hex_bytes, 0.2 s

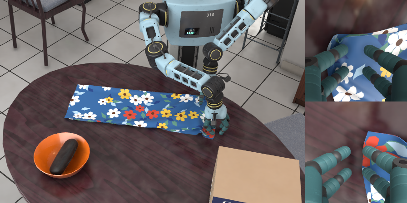R 289 1211 1102, 20 98 -4, -96 20 17, 16, tips 18 -15 131, 19 17 132, -19 17 132, -19 -15 131. L 256 1209 1264, -5 95 -31, -17 -31 -94, 21, tips 18 18 131, 19 -19 132, -19 -19 131, -19 18 131. Camera 1981, 2 69 72, 100 -2 0

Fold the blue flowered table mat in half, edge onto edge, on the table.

80781B68A7FD7ED81FD958008008008007ED7F480080080080080080080582874B800800801B558008008008007E07FD800800800800800800
